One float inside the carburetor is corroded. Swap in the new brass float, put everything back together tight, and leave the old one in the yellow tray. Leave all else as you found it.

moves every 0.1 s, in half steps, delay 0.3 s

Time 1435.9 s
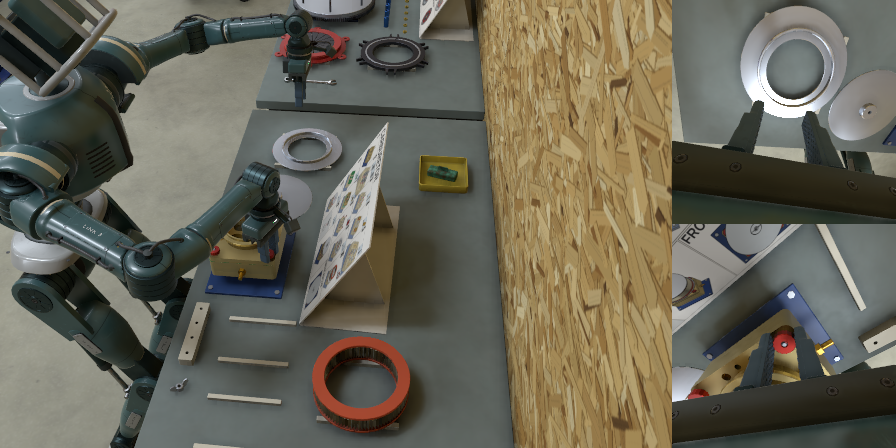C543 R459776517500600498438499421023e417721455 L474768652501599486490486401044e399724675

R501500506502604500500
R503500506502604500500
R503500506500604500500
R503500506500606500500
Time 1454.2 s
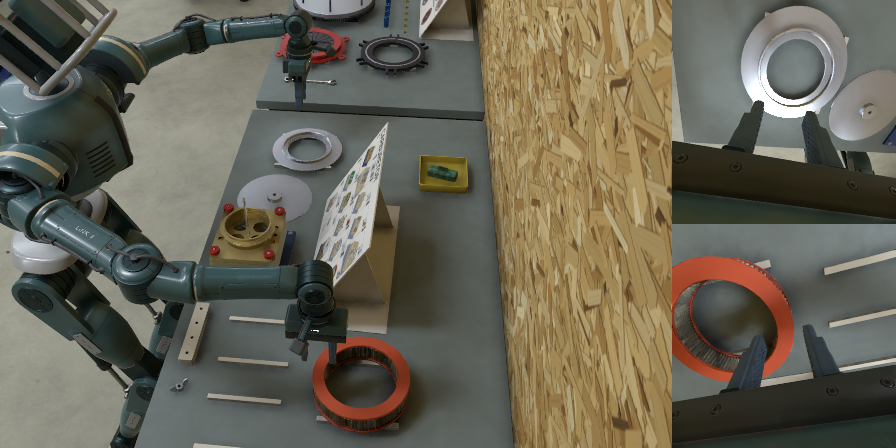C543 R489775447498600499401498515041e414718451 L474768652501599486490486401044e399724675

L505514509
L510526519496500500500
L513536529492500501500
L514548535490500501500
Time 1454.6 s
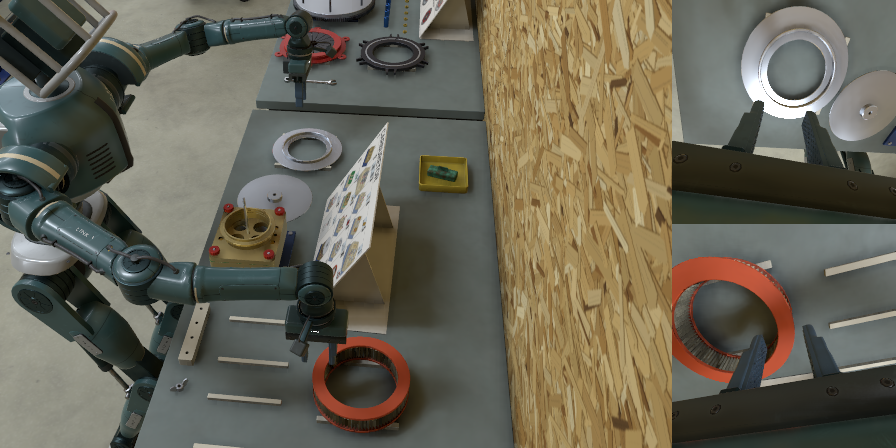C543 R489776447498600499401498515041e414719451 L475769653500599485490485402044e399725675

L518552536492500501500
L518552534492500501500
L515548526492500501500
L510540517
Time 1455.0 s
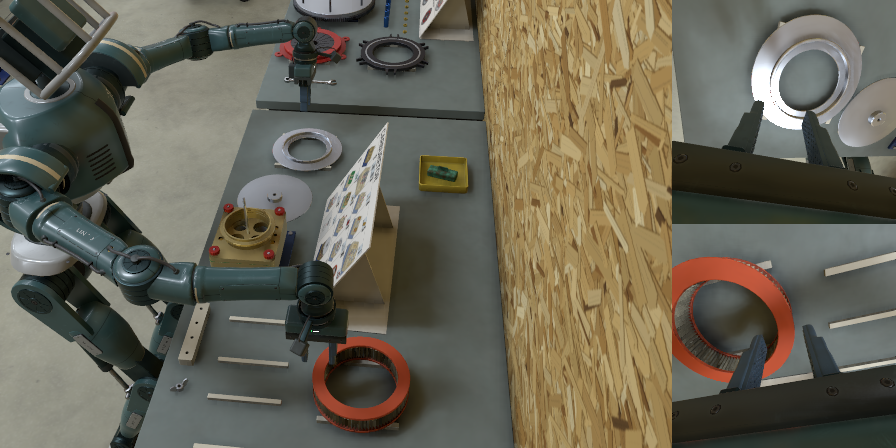C543 R489775447498600499401499515041e414719451 L478777659500598479490479403044e401728674

L505530509498500498500
L502524502
L500520496
L499520494
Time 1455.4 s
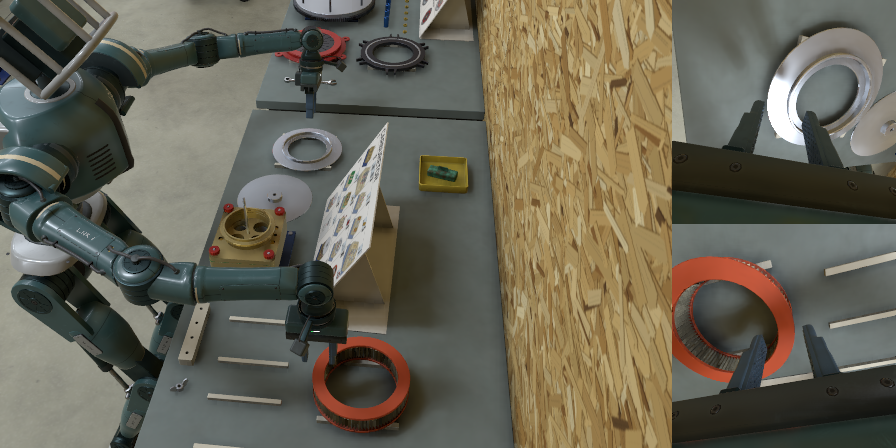C543 R489775447498600499401498515041e414719451 L480787664499597475490475404044e405732670

L499518494
L499518494
L499516494
L500510496
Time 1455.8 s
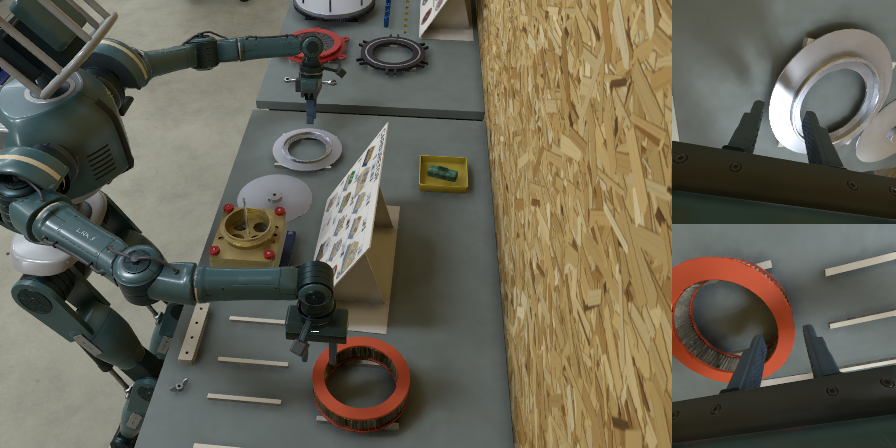C543 R489775447498600499401499515041e414719451 L480791664500597474490474404044e405734669

L500506500
L500502500
hold
hold
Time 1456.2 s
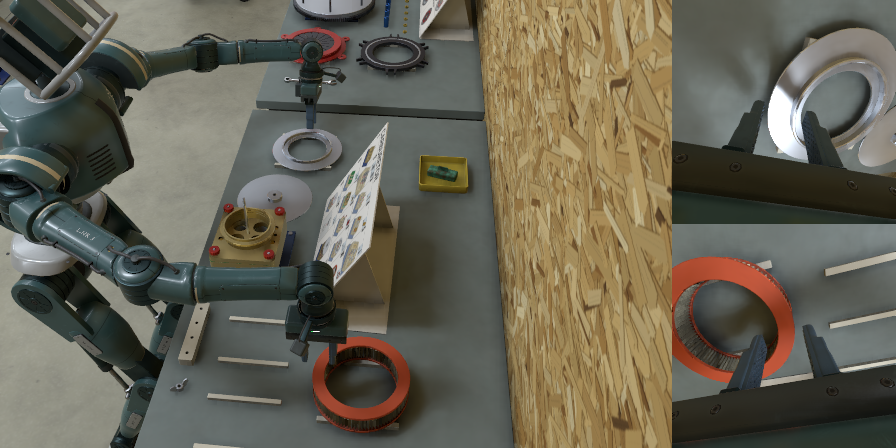C543 R489775447498600499401498515041e414719451 L480794663500597474490474404044e405735669

hold
L500502500
L500504500
L502506498
L502508496
L500512496
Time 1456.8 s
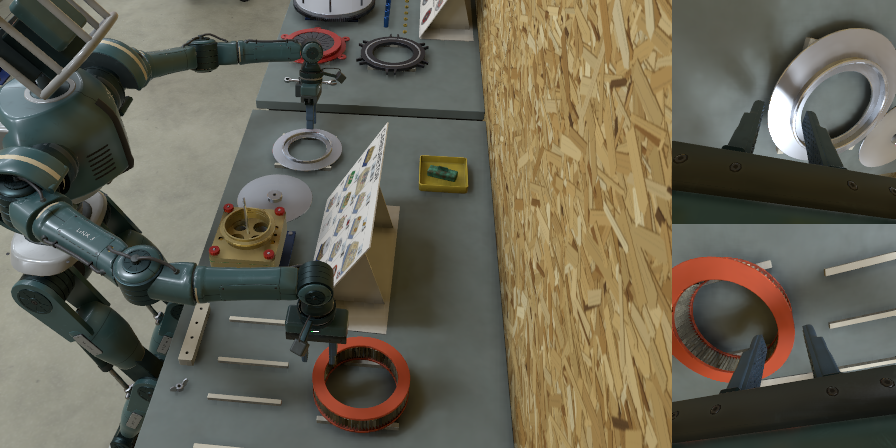C543 R489775447498600499401499515041e414719451 L480795663500597474490474404044e405735669

L500514498
L500512498
L500510498
L500508498
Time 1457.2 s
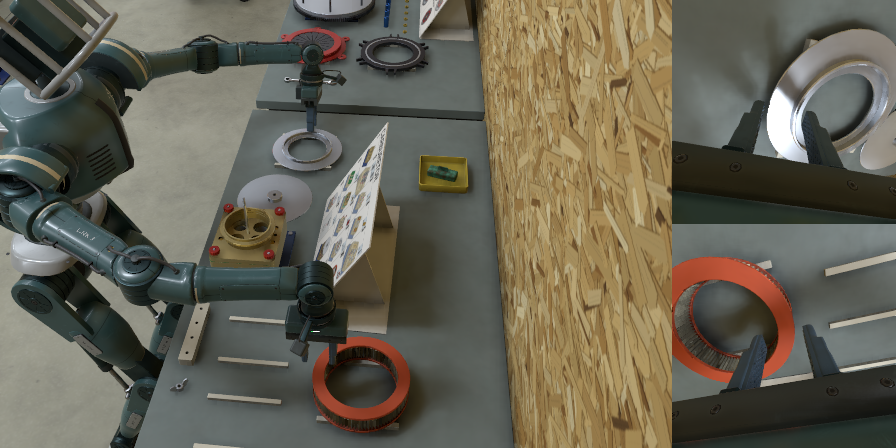C543 R489775447498600499401499515041e414719451 L480797662500597474490474404044e405736668

L500504498
hold
hold
L500500500500500500460
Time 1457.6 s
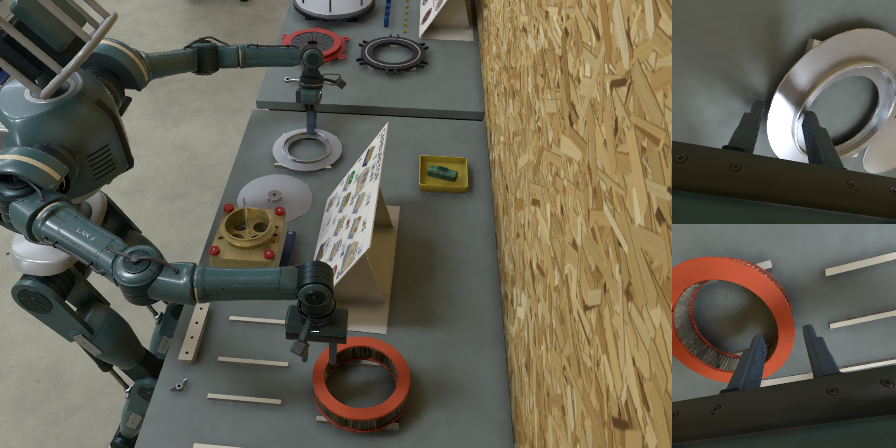C543 R489775447498600499401499515041e414719451 L480799662500597474490474404044e405737668

L500500500500500500460
L500500500500500500460
L500500500500500500467
hold
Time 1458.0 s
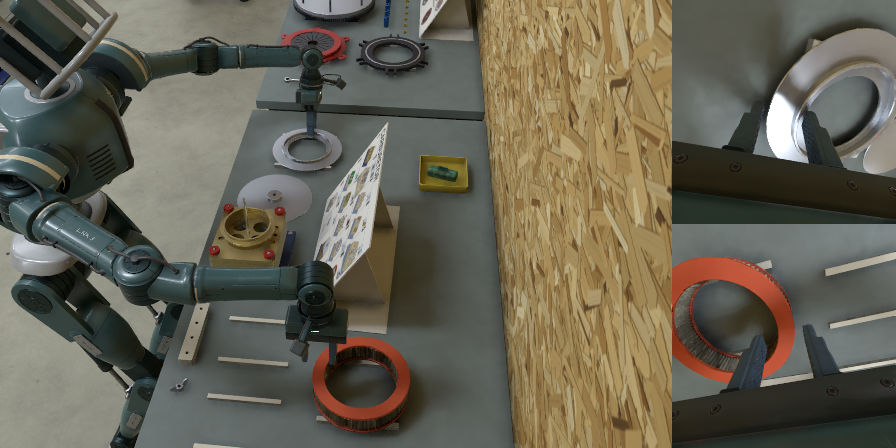C543 R489775447498600499401499515041e414719451 L480799661500597474490474404042e405737668

hold
L500498500
L500496500
L500490500
L500482500
L500478500
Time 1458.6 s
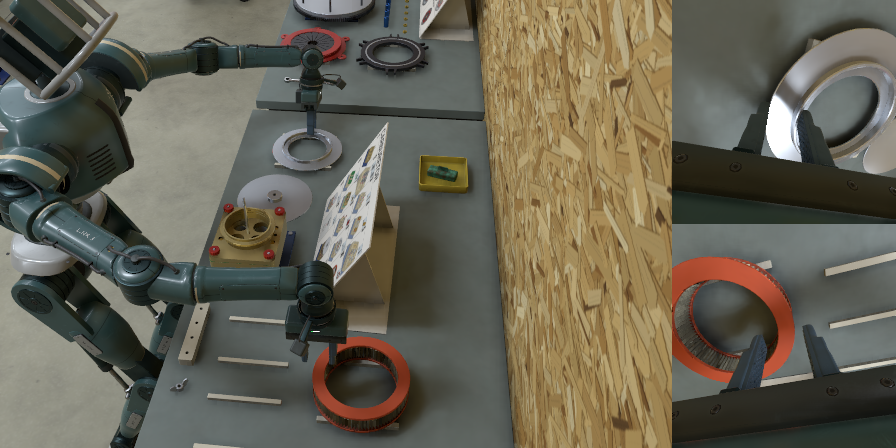C543 R489775447498600499401498515041e414719451 L480799661500597474490474404032e405737668

L500476500
L500474496
L497472492
L494468485
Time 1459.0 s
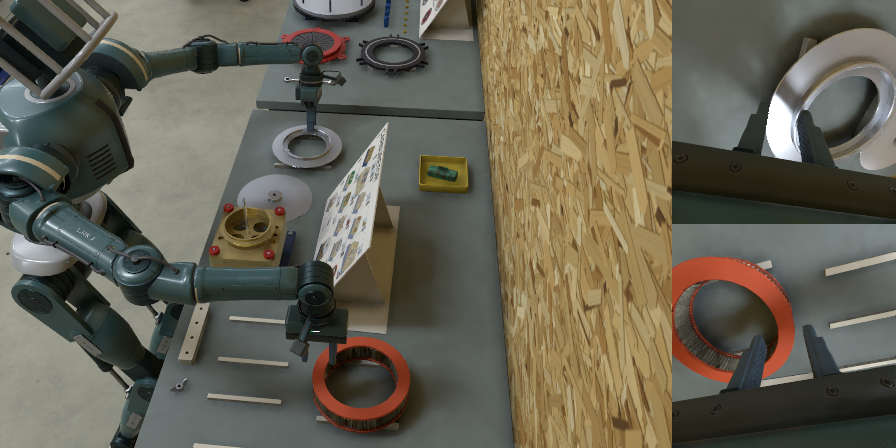C543 R489775447498600499401498515041e414719451 L480796661500597475490475404032e405736669

L493464477
L491462473
L490460469
L490458467e491482511
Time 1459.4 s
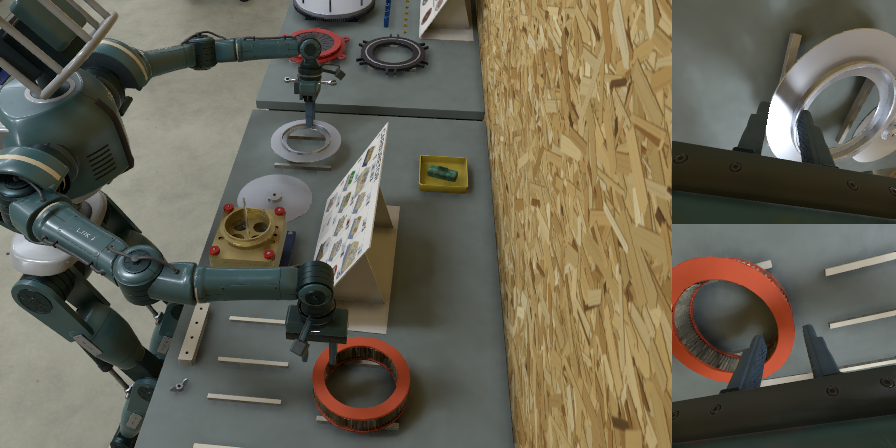C543 R489775447498600499401498515041e414719451 L480789659500597475490475404032e404734670

L490458467
L490458467
L488458467
L490460465
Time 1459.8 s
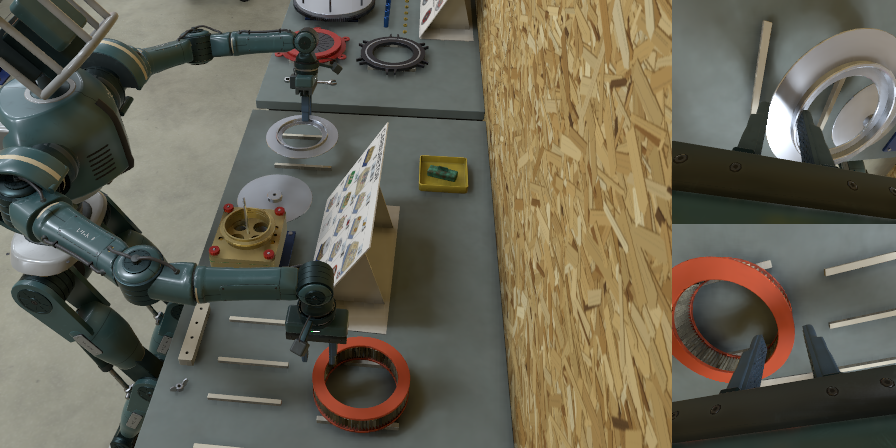C543 R489775447498600499401498515041e414719451 L478780652500597475490475404032e401731673

L490462463
L487464459
L485466455
L484468451
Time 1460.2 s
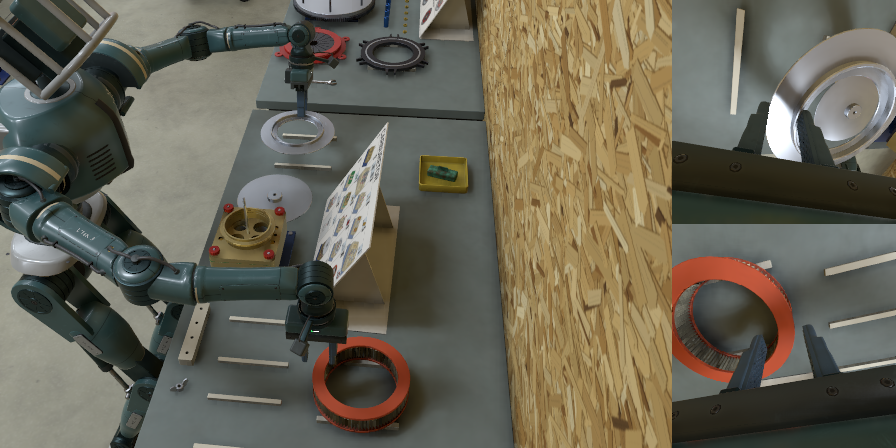C543 R489775447498600499401498515041e414719451 L475772645500597475490475404032e400729674

L484468448
L482470446
L482472448
L484472450
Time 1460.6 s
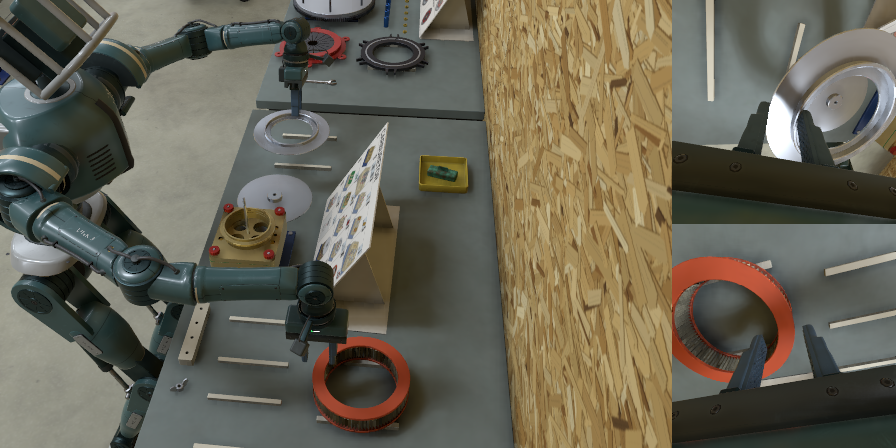C543 R489775447498600499401498515041e414719451 L472765634500597475490475404032e400728674

L484472450
L484470448
L484470448
L486470447
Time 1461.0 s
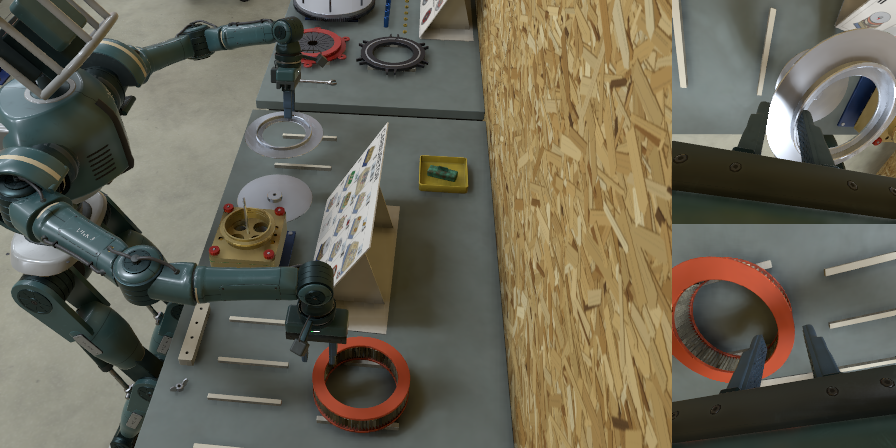C543 R489775447498600499401498515041e414719451 L468758623500597475490475404032e402728673

L486470449
L484470448e522490485
L484472448e521480490
L484474448
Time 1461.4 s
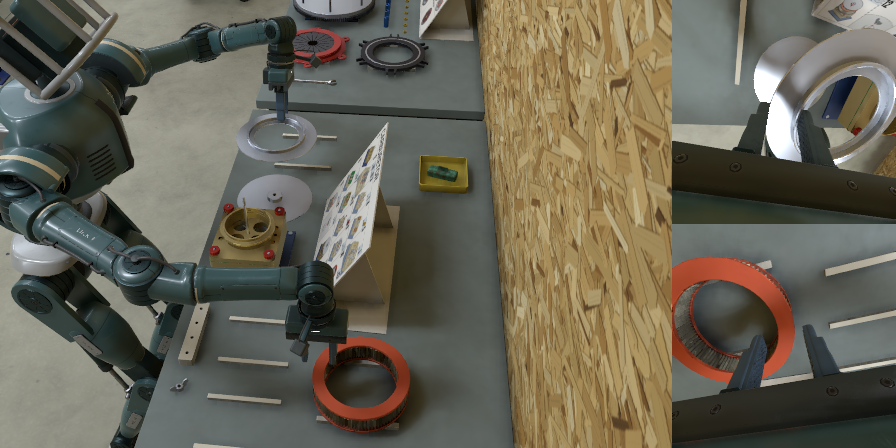C543 R489775447498600499401498515041e414719451 L465752611500597475490475404032e406728670

L486478447
L488482445e524484483
L486488445
L488492447
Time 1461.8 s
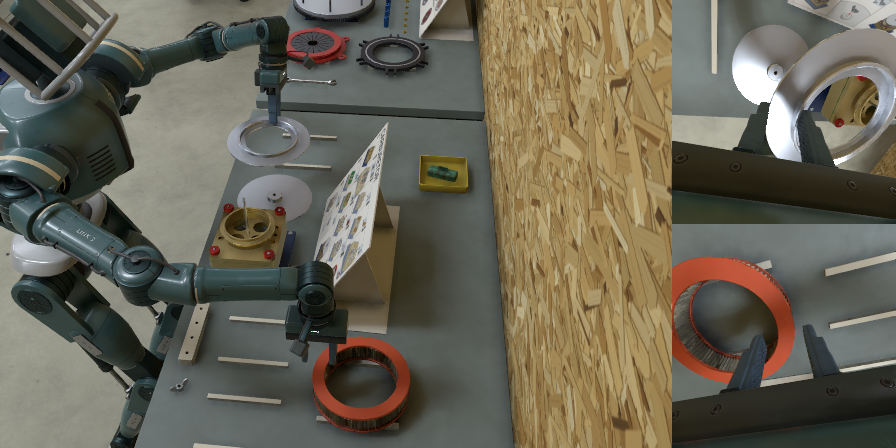C543 R489775447498600499401498515041e414719451 L461746600500597475490475404032e412725667

L490496447e525498475
L490498445
L488496445
L487496443
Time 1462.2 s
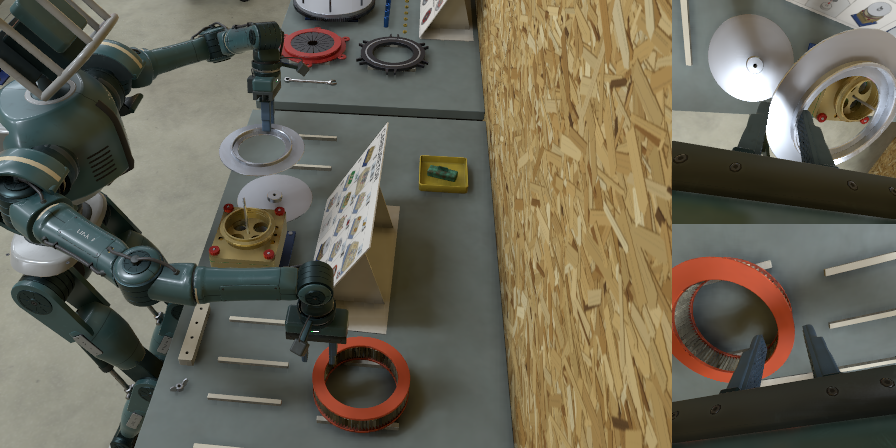C543 R489775447498600499401499515041e414719451 L458744588500597475490475404032e418724662

L487496443
L488496445
L488496447
L490498447
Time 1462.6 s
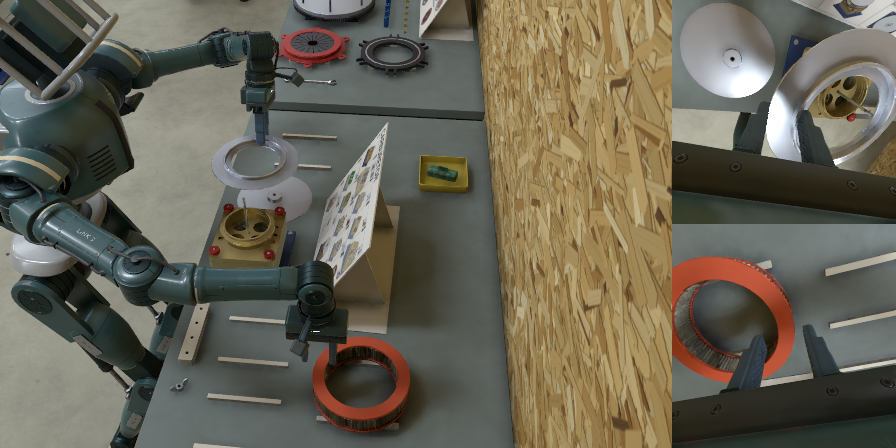C543 R489775447498600499401498515041e414719451 L456744575500597475490475404032e424723655

L490504449
L491510455
L491514461
L494518468
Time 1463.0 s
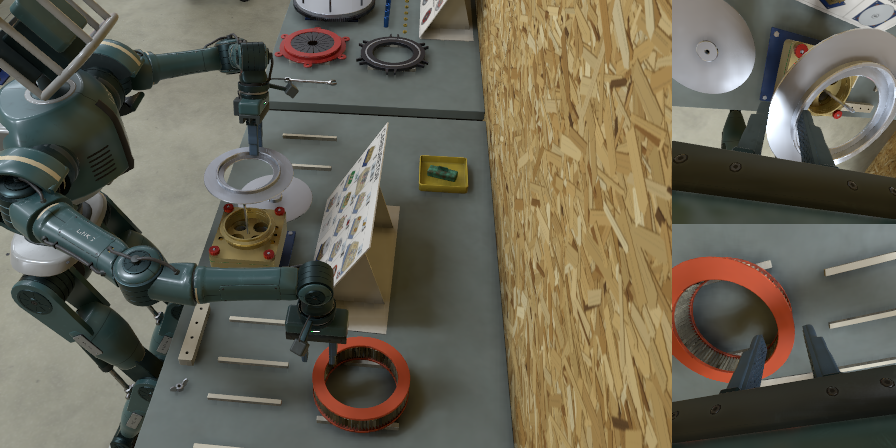C543 R489775447498600499401498515041e414719451 L453744563500597475490475404032e430723646

L495522474
L496526482
L497530490
L500532496
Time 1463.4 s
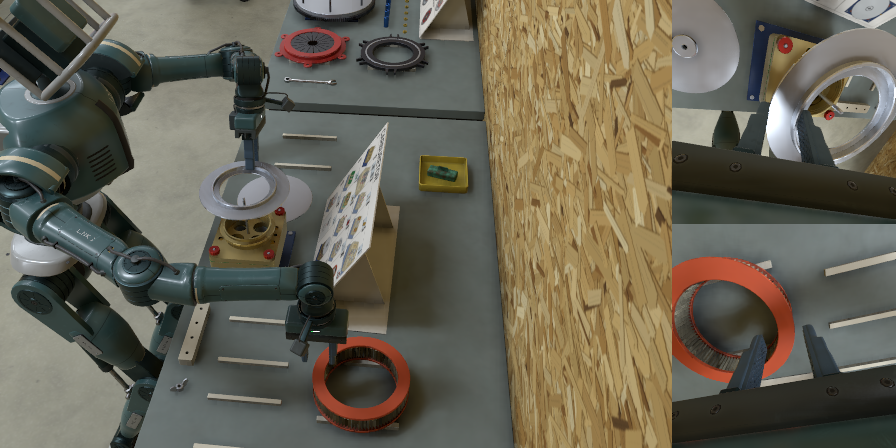C543 R489775447498600499401498515041e414719451 L452748555500597475490475404032e433725640

L500534500
L500534500
L500534500
L500530500498500500500
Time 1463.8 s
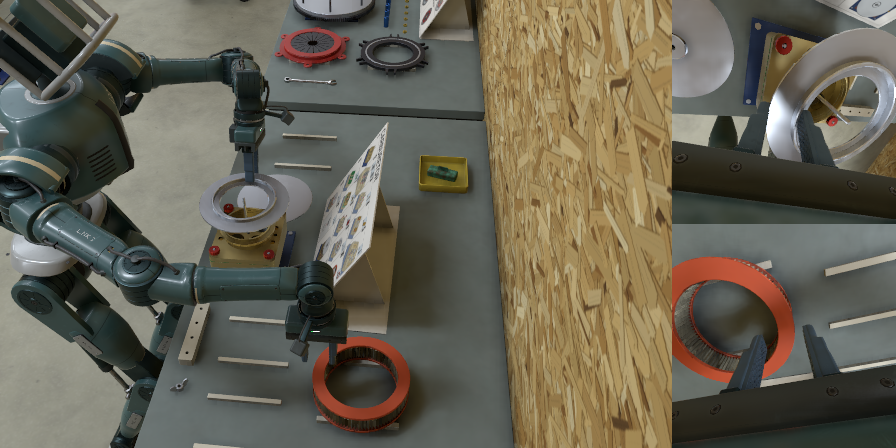C543 R489775447498600499401498515041e414719451 L451755553500597475490475404032e433728639

L498524500
L500516500
L500510500
hold
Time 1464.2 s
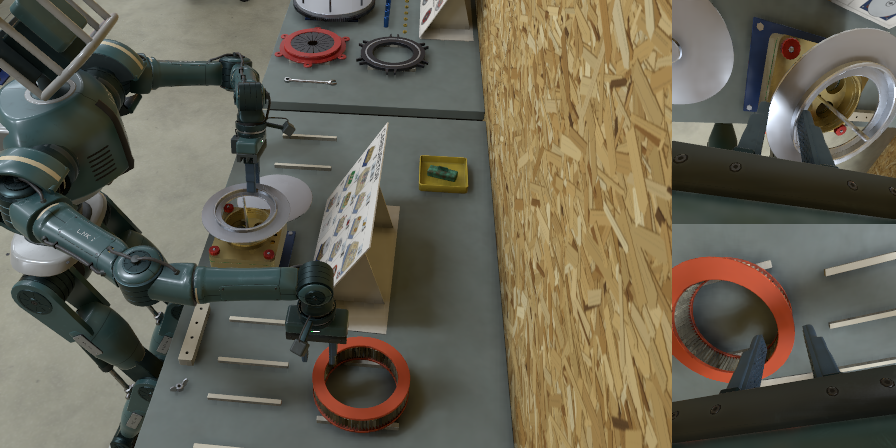C543 R489775447498600499401498515041e414719451 L451762553499597474490474404032e431732640

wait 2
L500500500
L500502500
L500506498
L500508498
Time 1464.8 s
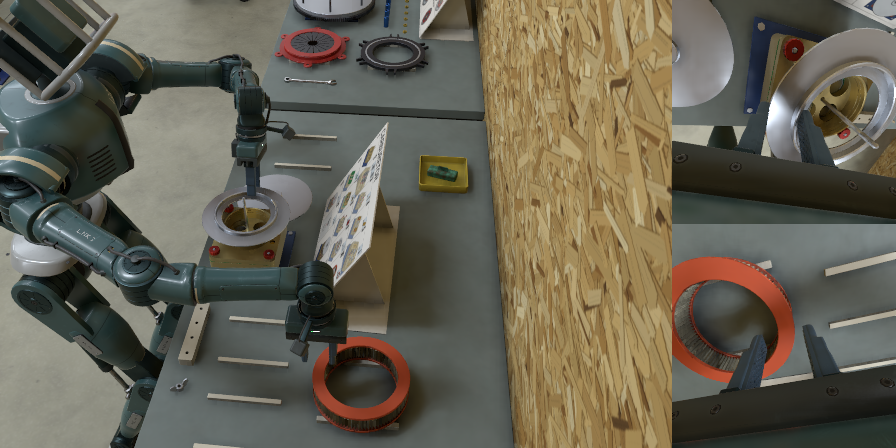C543 R489775447498600499401498515041e414719451 L451764553500597474490474404032e430734641

L500508498
L500510500
L500510500
L500508500
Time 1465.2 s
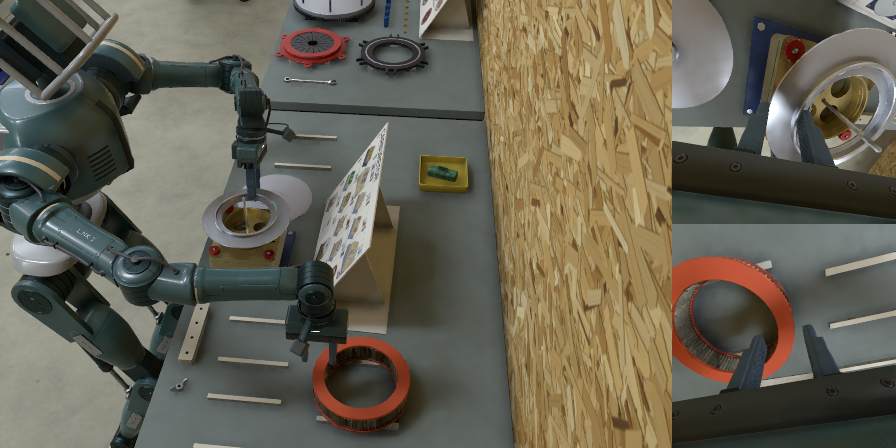C543 R489775447498600499401498515041e414719451 L451766553500597474490474404032e430734641

L500506498
L500506498
L500506500
L500506500e498496504
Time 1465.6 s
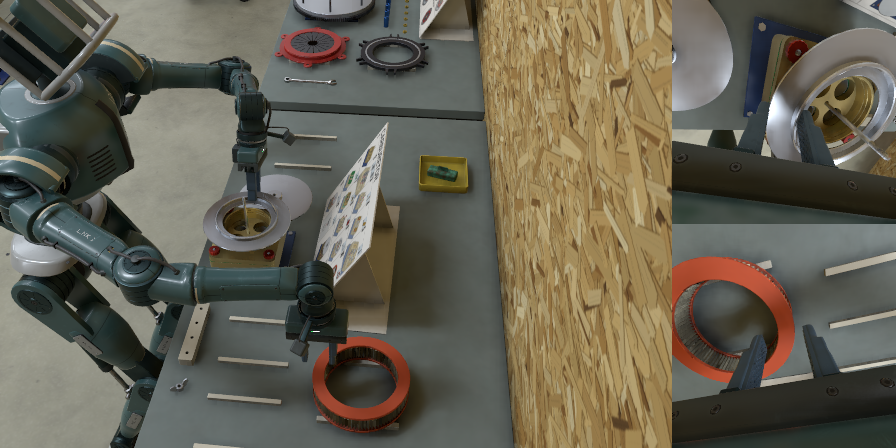C543 R489775447498600499401498515041e414719451 L451768553500597474490475404032e430736641

L500506500
L500504500
L500504500
L500504500
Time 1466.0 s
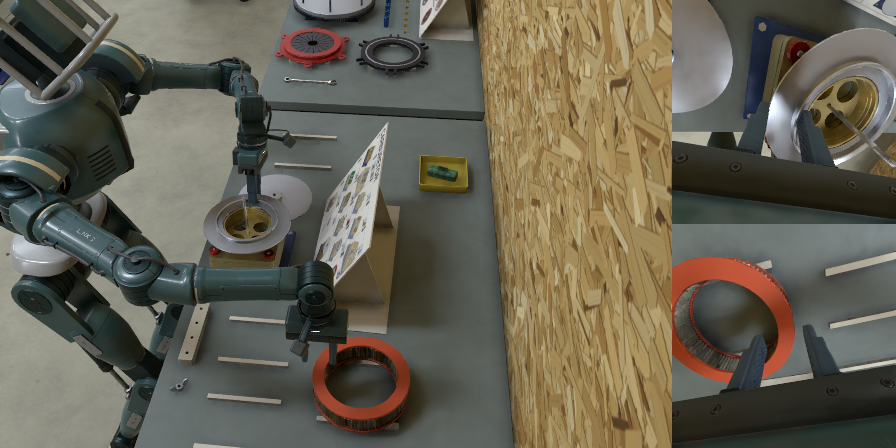C543 R489775447498600499401498515041e414719451 L451770553499597474490474404032e430736641

hold
L500502500
hold
hold
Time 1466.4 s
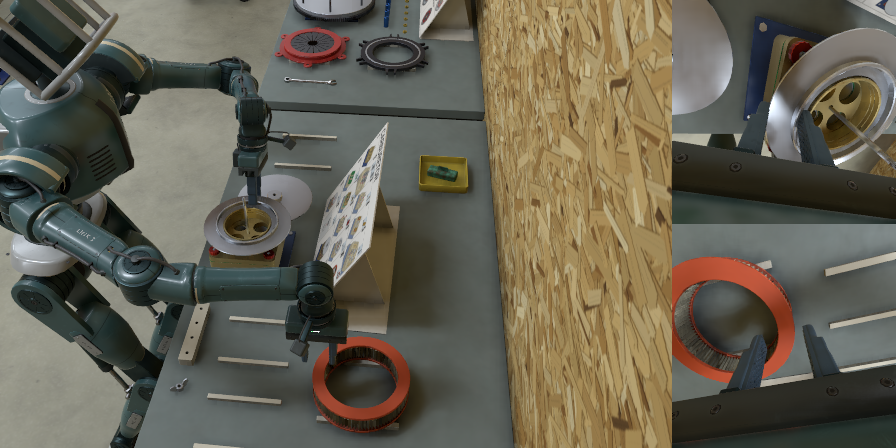C543 R489775447498600499401498515041e414719451 L451771553500597474490474404032e429736641

hold
L500500500500500500515
L500500500500500500509
hold
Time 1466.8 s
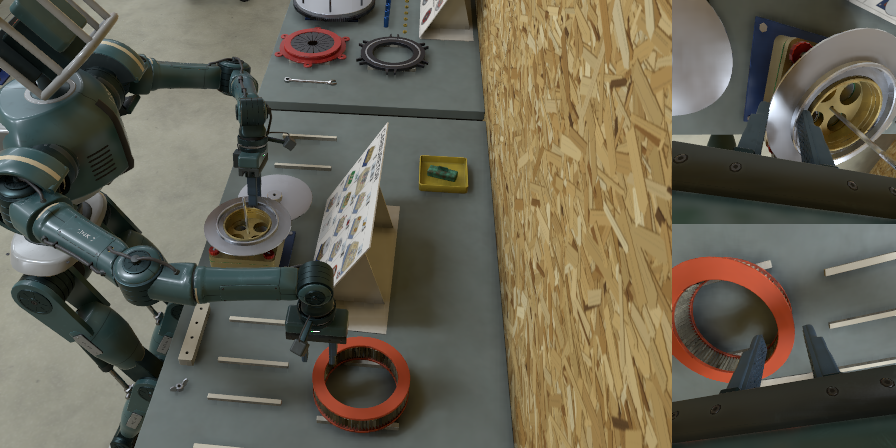C543 R489775447498600499401498515041e414719451 L451771553500597474490474404032e429736642

hold
hold
hold
L500498500
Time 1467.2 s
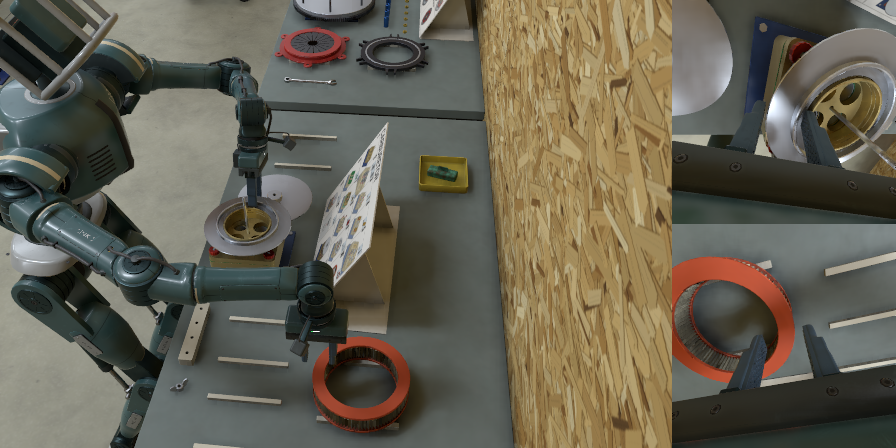C543 R489775447498600499401499515041e414719451 L451771553500597474490474404041e429736642

L500494502
L500488504
L500484504
L501482506
L499480508
L500482514502500502500
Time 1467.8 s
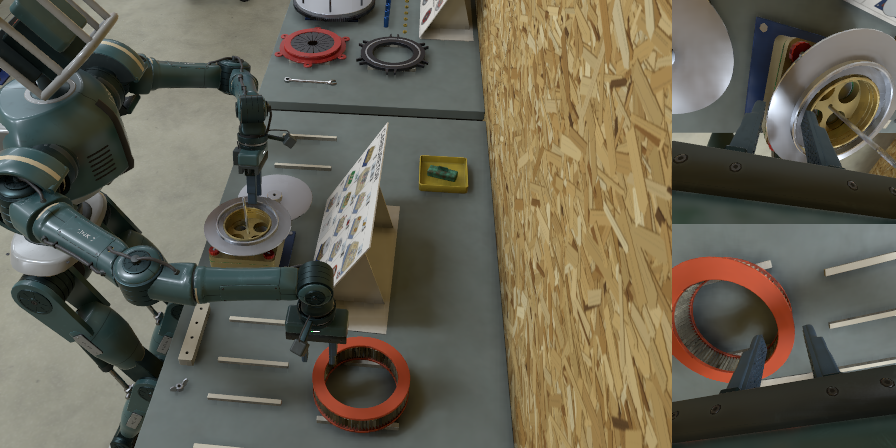C543 R489775447498600499401499515041e414719451 L451770553500597474490474404041e429736642

L505486524506500499504
L509490543510500499500
L509496561512500499506
L512506571516500498500
